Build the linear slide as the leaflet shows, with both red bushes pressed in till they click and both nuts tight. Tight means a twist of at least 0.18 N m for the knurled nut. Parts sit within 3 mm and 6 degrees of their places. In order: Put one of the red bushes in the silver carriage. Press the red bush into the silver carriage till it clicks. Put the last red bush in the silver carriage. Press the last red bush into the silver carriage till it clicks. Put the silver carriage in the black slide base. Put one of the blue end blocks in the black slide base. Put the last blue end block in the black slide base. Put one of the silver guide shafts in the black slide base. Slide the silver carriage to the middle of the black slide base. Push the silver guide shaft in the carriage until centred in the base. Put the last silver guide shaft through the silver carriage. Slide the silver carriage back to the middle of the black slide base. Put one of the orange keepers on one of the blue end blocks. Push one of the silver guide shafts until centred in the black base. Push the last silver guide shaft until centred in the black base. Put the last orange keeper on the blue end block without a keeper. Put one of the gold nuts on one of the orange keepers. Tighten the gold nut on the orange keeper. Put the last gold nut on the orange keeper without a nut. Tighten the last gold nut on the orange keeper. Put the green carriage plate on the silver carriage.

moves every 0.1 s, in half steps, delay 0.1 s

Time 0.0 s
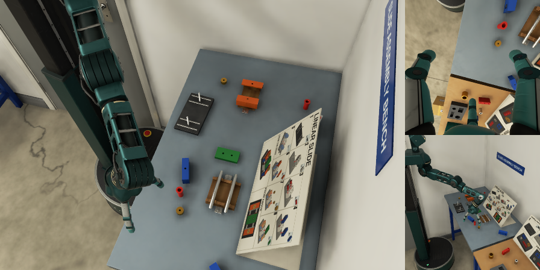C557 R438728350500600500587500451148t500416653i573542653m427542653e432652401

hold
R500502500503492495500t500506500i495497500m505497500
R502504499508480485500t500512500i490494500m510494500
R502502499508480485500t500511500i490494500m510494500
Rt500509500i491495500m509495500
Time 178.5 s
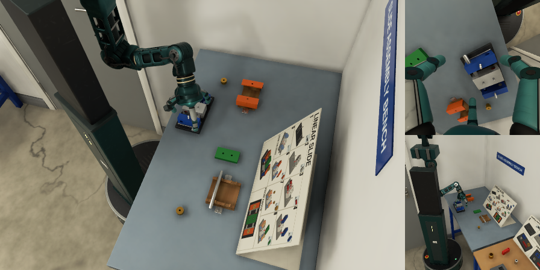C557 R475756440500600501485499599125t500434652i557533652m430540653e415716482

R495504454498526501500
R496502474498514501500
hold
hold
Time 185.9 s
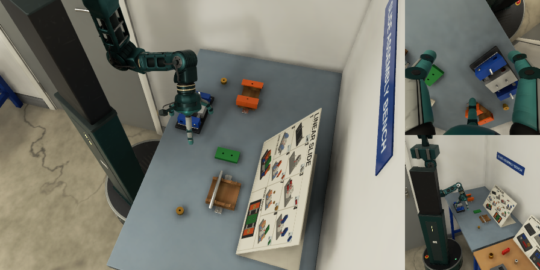C557 R475757435500600500500500600148t500416653i572542652m428542652e418716481

hold
R509502477500504500500t500508500i495497500m505497500
R515504450500508500500t500513500i490494500m509495500
R524504424500512500500t500512500i489494500m510494500
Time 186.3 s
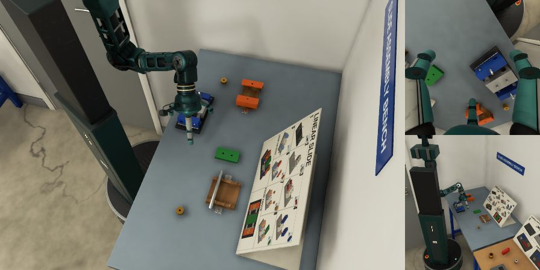C557 R476757432500600500502500600144t500420653i570540653m430540653e422716479

R529504409500512500500t500509500i490494500m510494500
R533504397498514501500t500505500i490494500m510494500
R532506396498514501500t500504500i490494500m510494500
R532506396497516500500t500505500i490494500m510494500
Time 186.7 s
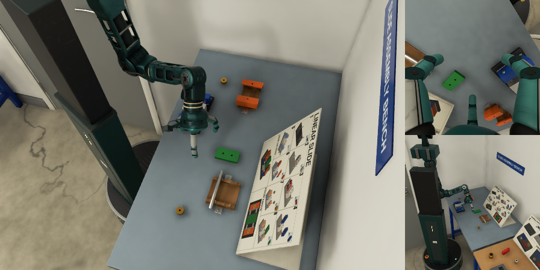C557 R482758413500600501512499599116t500432653i557533652m443533653e435714468

R531506399499516498500t500507500i490494500m510494500
R531508399499514498500t500508500i490494500m510494500
R531510399497514500500t500508500i491495500m509495500
R530514403497514500500t500508500i496497500m504498500
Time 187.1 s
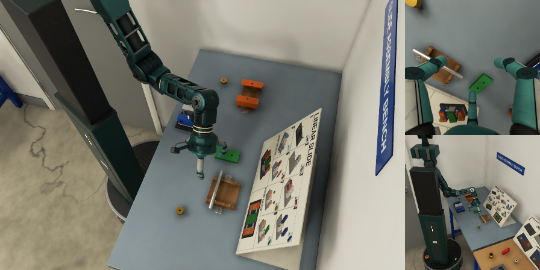C557 R489760391500600501522499598092t500440653i545526652m455526653e447706452

R527516413497514500500t500509500i496498500m504498500
R523516432499510498500t500509500i498499500
R516512452499508498500t500501500i496497500m505497500
R507508475t500509499i485491497m515491497
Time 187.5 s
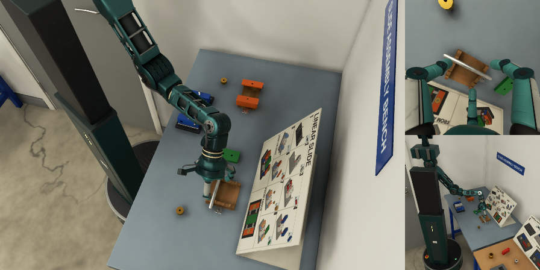C557 R494763376500600501530499595080t500449653i541524652m459524653e455697441

Rt500501500i499499500m501499500
Rt500503500i503502500m496502500
hold
R501500502
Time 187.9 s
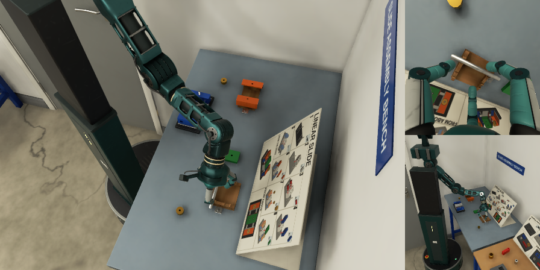C557 R495764373501600500532500595069t500453652i536521652m464521652e457694438

hold
hold
hold
Rt500487500i491495500m510494500
Rt500482500i489494501m511494501
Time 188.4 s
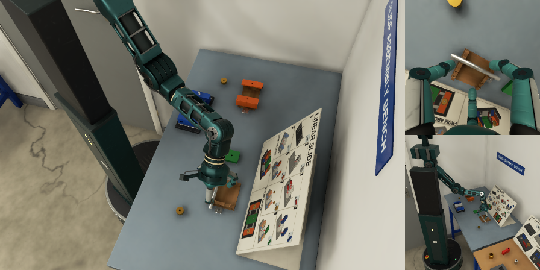C557 R495764373501600500531500595075t500453653i539523652m460523652e457694438

Rt500484500i489494501m511494501
Rt500489500i490494500m510494500
Rt500492500
Rt500493500
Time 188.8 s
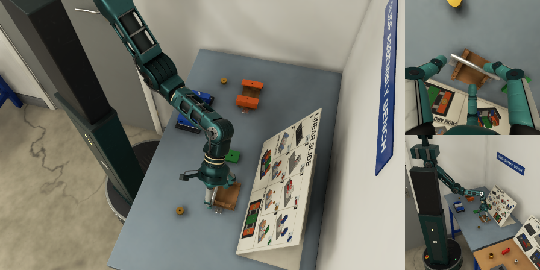C557 R495764373501600500531500595068t500434653i527515653m473515653e457694438

Rt500493501
Rt500493500
Rt500493500
Rt500492499
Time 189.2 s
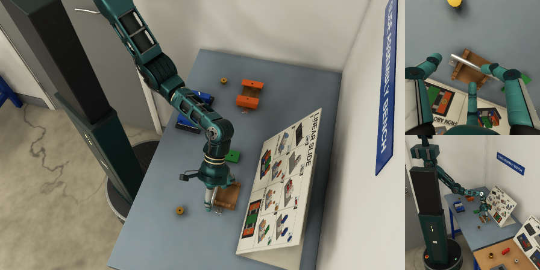C557 R495764373501600500531500595069t500426653i524514652m476514653e457694438

hold
hold
R498520501
R498540501
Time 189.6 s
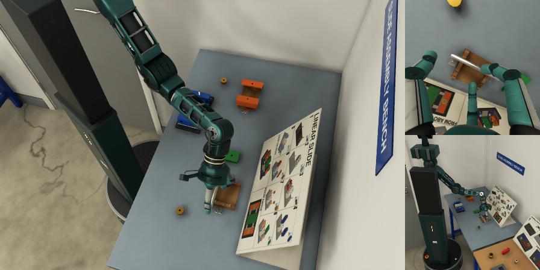C557 R495764373501600500531500595075t500418652i524514652m476514653e457694438

R498546501
R502538499
R501524502
hold
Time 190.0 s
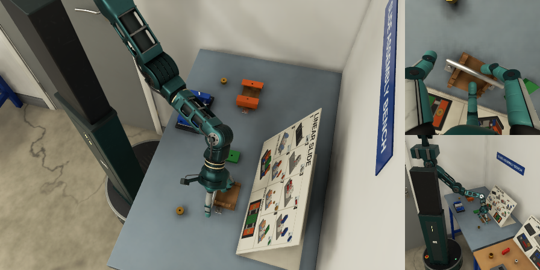C557 R495773373500600500531500595075t500418652i524514652m476514653e459691436

hold
hold
hold
R500500500501500502500t500510500i492495500m508495500
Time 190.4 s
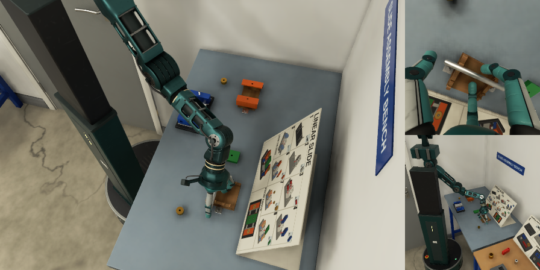C557 R495773373501600500531500595075t500418652i524514652m476514653e459691436

Rt500513500i492496501m508496501
Rt500513500i492496501m508496501
Rt500508500i492495500m509495500
Ri492495499m508495499
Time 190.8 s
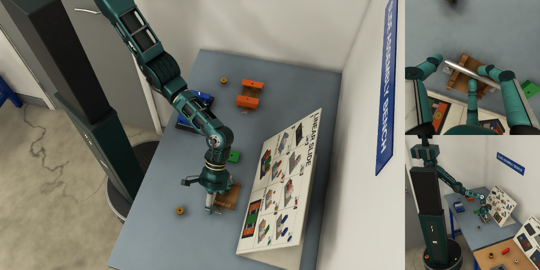C557 R495773373500600500531500595054t500432653i516509654m484509654e459690435

Ri491495499
Ri490494497m506497498
Rt500499500i488493496m509495497
Rt500498500i486492494m512493495
Rt500496500i484491491m514492493
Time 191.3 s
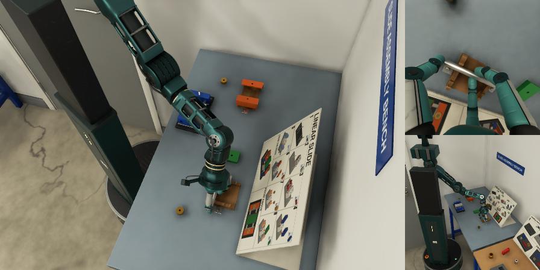C557 R495773373500600500531500595047t500431653i511507655m488507655e459691435

Rt500499500i485491491m516491491
Rt500503500i486492492
R500498500
R494482508
R483466520
R464468547t500502500i497498497m504498498
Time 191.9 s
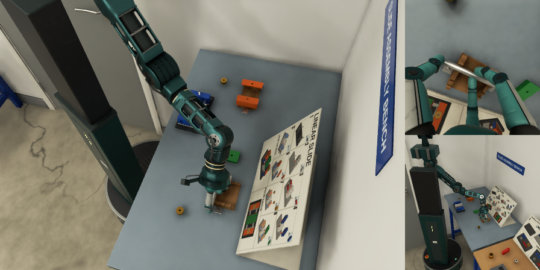C557 R494771374500600500532500595046t500433653i511507655m488507654e456696439

R447478573500502500500t500501500i496498496m506497495
R435488590t500499500m507496495
R432492593502502499500t500497500i492496494m509495494
R431498594t500496500i489494493m511493493
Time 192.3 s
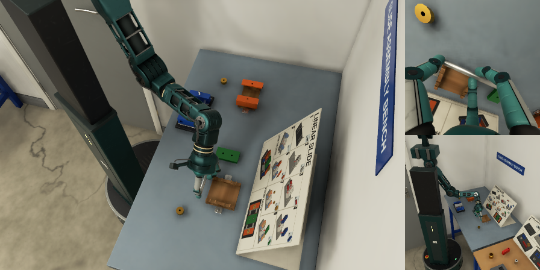C557 R483766389500600500532500595047t500433652i513507653m488507653e441709456

R431500594503502500500t500500501i486492492m513492492
R431502594
R430502593503502500500
R433504590
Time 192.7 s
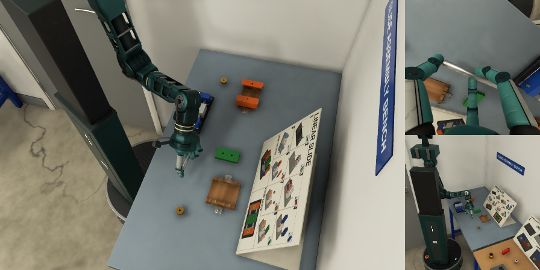C557 R468766409501600501534499594047t500432653i512507653m489506653e426716474

R439506582501502502500t500503499i494497500m504498500
R455516561501502502500i492495499m506497499
R475528535i492495499m508495498
R491524514i488493496m511493496
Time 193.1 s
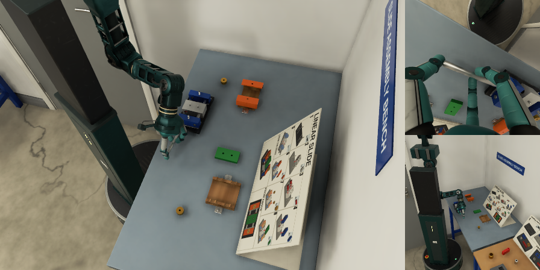C557 R458768423501600501535499594047t500434653i512507655m488507654e416716484

Rt500499500i486492492m514492493
Rt500497500i486492492m515491491
hold
Rt500503500i497498496m503498496
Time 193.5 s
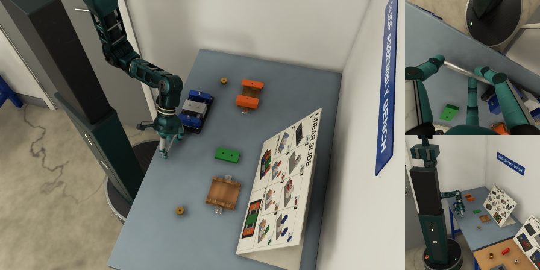C557 R457771424501600501535498594047t500432652i512507655m489506655e414716485

Ri497498497
Rt500503500i497498496
Ri493496495m507496495
Rt500499501i489494494m510494495
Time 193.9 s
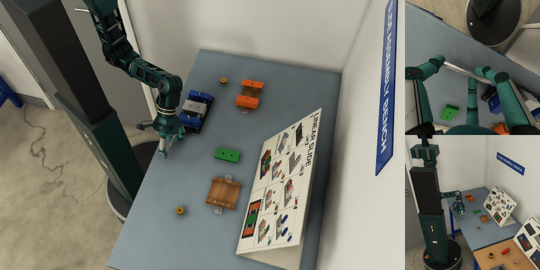C557 R456771424501600501535498594047t500434652i513507654m488507653e414716485

R503500503504500499500t500497501i486492492m512493494
R504500507506500498500
R505498509507500496500t500502499i496497499m503498499
R505498512506500498500i493496499m506497499
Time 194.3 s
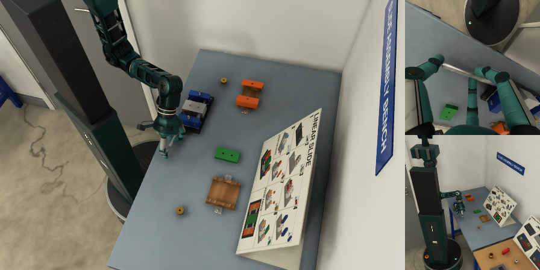C557 R457771425502600504535496594047t500431653i512507653m489507653e414716485

R505498512i490495498m508495498
R499500498500500500500i489494497m511494497
Rt500502502i486492494m513493495
R500502500t500501502i485491491m515491491
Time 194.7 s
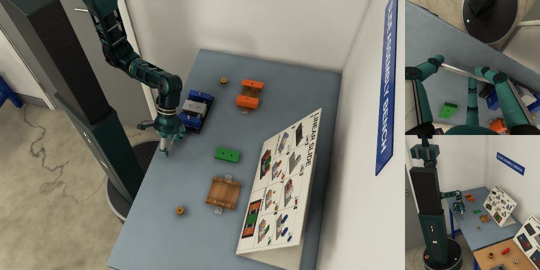C557 R457771425503600506535494594046t500433652i512507656m488507655e415716485

hold
hold
Rt500503499i497498497m503498497
R498500501503500500500t500495499
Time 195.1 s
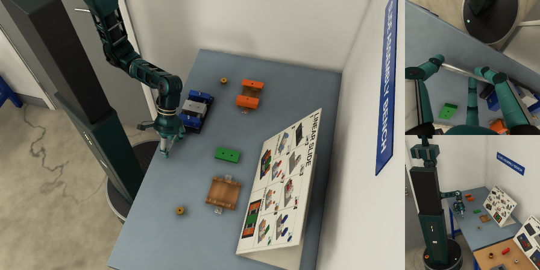C557 R457771425502600506535494594046t500432653i512507655m489507655e415716485

Rt500490498m504498496
Rt500489498i495497495m506496495
Rt500497500i492495494m509495494
Rt500503501i489494493m512493493
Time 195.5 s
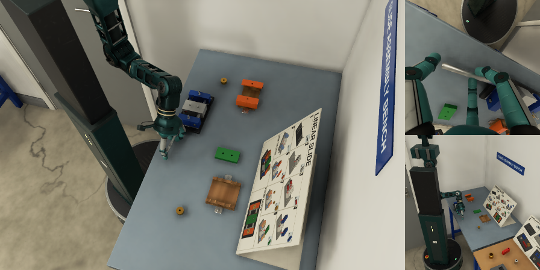C557 R457771426502600507535493594054t500423651i512507653m488507653e415716484

Rt500505502i486492493m513492494
hold
hold
hold
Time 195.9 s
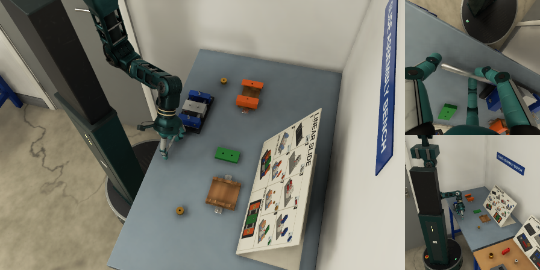C557 R457771426502600507535493594050t500427653i512507653m489506653e415716484

Ri494497499m504498499
Ri492495498m506496498
Ri489493496m509495496
Ri486492493m512493494
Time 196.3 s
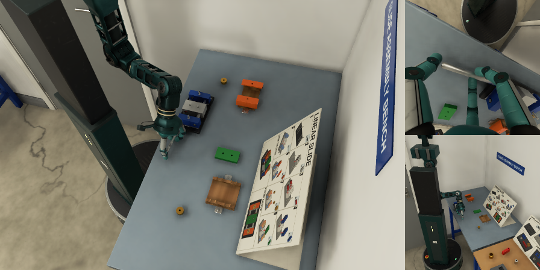C557 R457771426502600507535493593050t500428653i512507655m488507654e415716484

R500498497i484491491m514492492
R499498493
R496500490
hold
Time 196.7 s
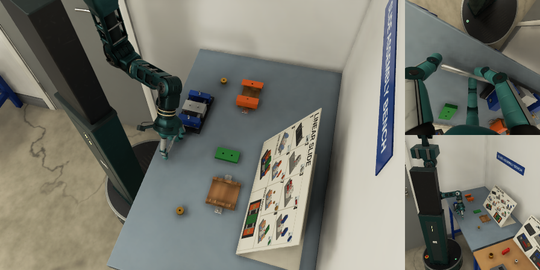C557 R457771425502600507535493593049t500428653i511506655m488507654e416716484

hold
hold
R500498500
hold
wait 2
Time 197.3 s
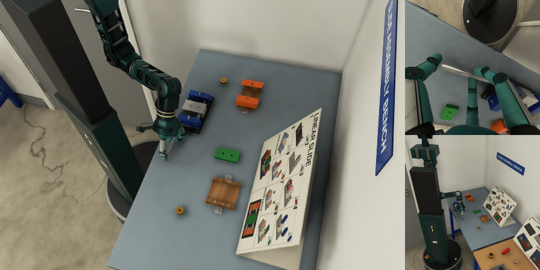C557 R457771424502600507535493593049t500428653i511506655m488507654e416716484

R500502500510500496500
R500504500522500492500
R501502502522500492500
R504500507
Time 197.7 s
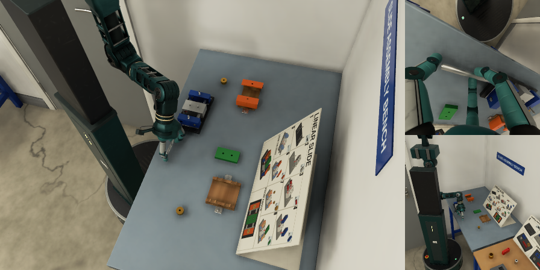C557 R457771425506598518534481592049t500428653i511506655m488507654e418716482

R505500512504498499500
R503500513502500499500
R503498513502500499500
R505498512
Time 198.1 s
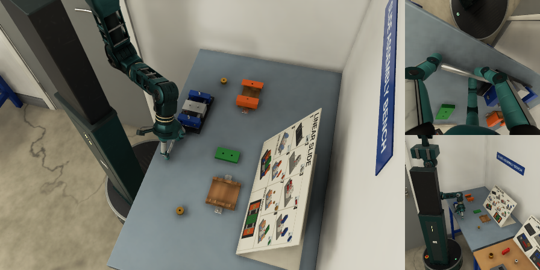C557 R458771427507598519534479592049t500428653i511506655m488507654e417716482

R500500500500500500500i497498497m504498498
Ri497498496m506496496
Rm509495494
R500500503i493496495m511494493
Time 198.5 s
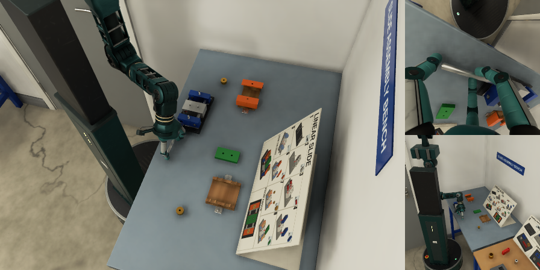C557 R458771427507598519534479592050t500428653i513507653m489506653e417716482

Ri489494494m512493493
Ri486492493m513492492
R500500500503500500500t500507499i487493494m514492492
Ri488493496m514492493
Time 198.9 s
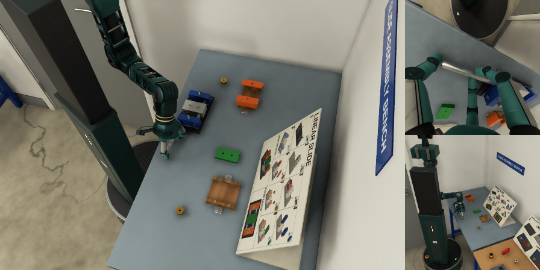C557 R458772427507598520534479592048t500429653i513507653m490506653e418716482

hold
Rm513492494
Ri486492493
Rt500498501i484491491m514492492
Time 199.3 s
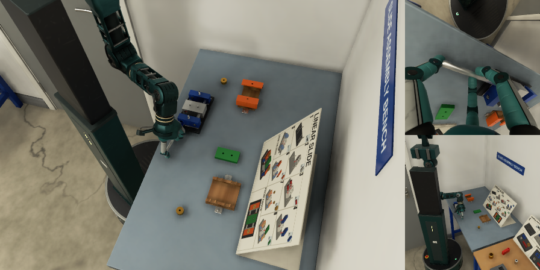C557 R458771427507598520534478592045t500434652i513508655m490506654e418716482

hold
hold
hold
hold
R496500490
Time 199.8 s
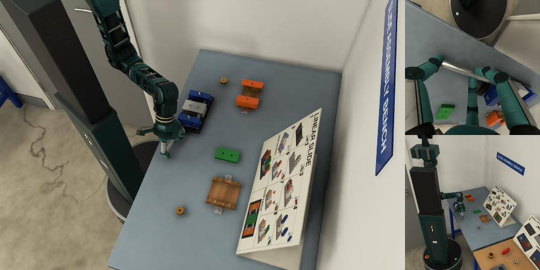C557 R458772427507598520534478592046t500432653i513507655m490506654e418716482

R494500481
R497498484
R499498493
hold
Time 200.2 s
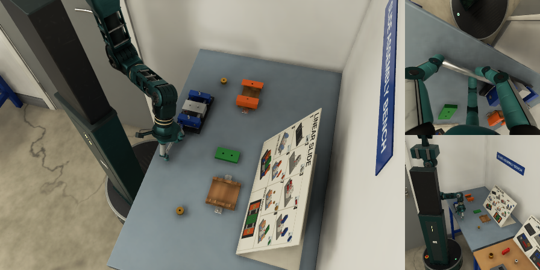C557 R457771424507598521534478592046t500432653i513507655m490506654e419716480

hold
hold
R500498503496500501500
R502498509489500502500
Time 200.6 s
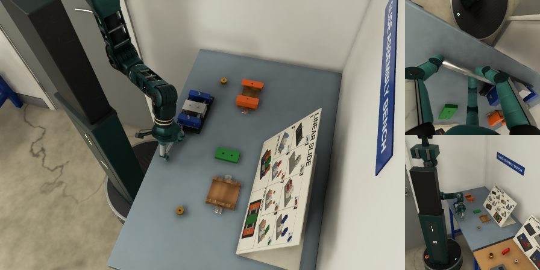C557 R457771424507598519534479592046t500432653i513507655m490506654e419716481

R503496513483500504500
R503496513
R503498513
R505500512
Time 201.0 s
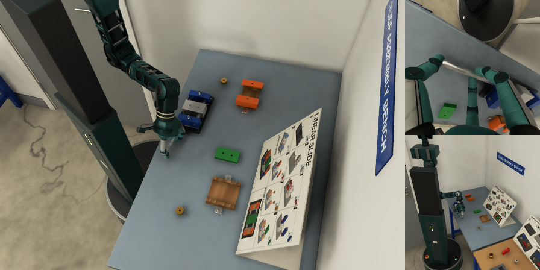C557 R458771426505599511534488593046t500432653i513507655m490506654e416716484

R500500500500500500500
R499502498t500503499i494497496m501499498
Ri491495494m502499497
Ri489493493m504498496
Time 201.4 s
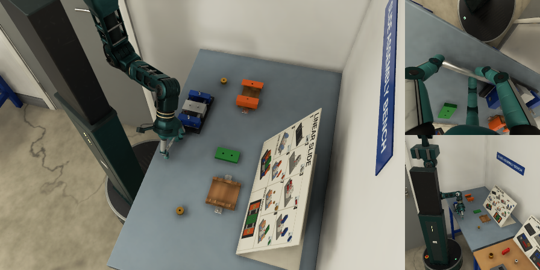C557 R458771426505599511534488593046t500433653i513507654m489506654e416716484

Rt500501500i485492491m506496495
Rt500499501i485491491m509495495
Rt500494500i485491492m511494496
R501500502501500502500t500490499m510494497
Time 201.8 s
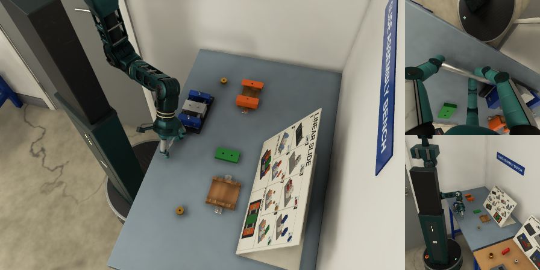C557 R458771426505599511534488593047t500432653i511506653m488507653e416716484

Rt500491498i486492493m509495498
Rt500499500m511494497
Rt500504500i486492493m513493495
Rt500506501i486492492m516491492
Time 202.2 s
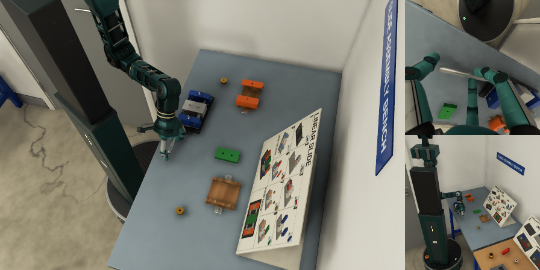C557 R458771426504599512534488593050t500426652i510506653m487507656e416716483

hold
hold
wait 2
R496500495
R492500491
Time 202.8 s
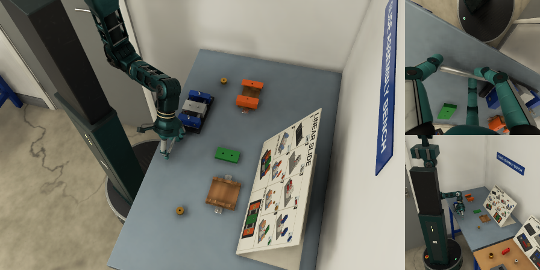C557 R458771426504599512534488593048t500430652i511506654m488507655e416716483

R492498491
hold
hold
hold
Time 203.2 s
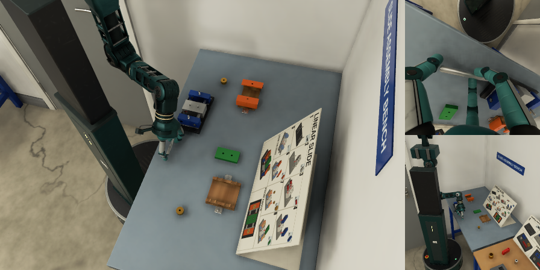C557 R456771424504599512534488593048t500430652i511506654m488507655e416716483

hold
R501500502496500501500
R501502502493500501500
R500504503491498502500
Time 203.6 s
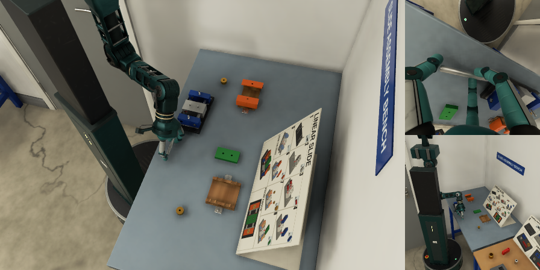C557 R457771424504600509534490593048t500430652i511506654m488507655e416716484

R500504503493498504500
R500504503493498504500
R500504503491498502500
R500504503491500502500
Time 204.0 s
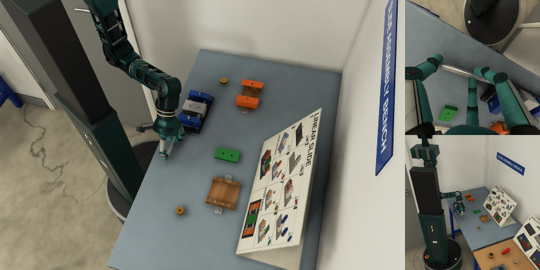C557 R456772425501600503533496594048t500430652i511506654m488507655e414716485

R500504503491500502500
hold
hold
hold
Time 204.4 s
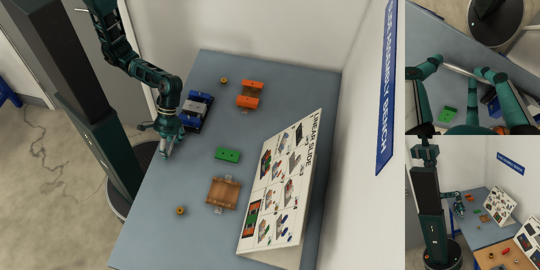C557 R456773425501600500533500594048t500430652i511506654m488507655e413716486

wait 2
R500492500504508499500
R498486501507516499500
R500488500506514498500
hold
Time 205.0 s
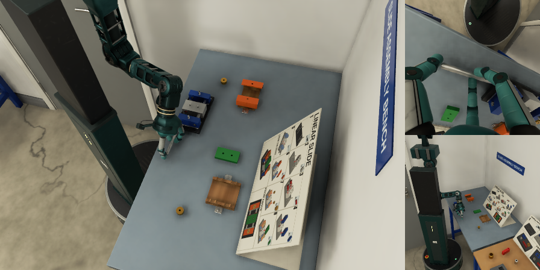C557 R456771425502600503540497592048t500430652i511506654m488507655e414716485

hold
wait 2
R500504497498496501500
R500508497497490503500
R502510496494488502500
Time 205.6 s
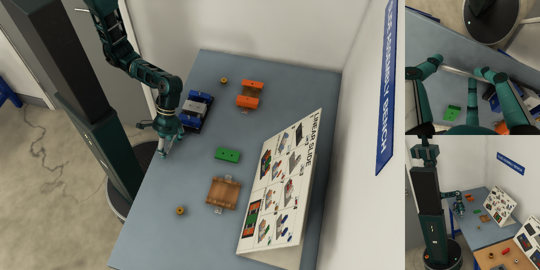C557 R456772425501600503539497592048t500430652i511506654m488507655e414716485

R500508497494488502500
R499506498
hold
R500500500
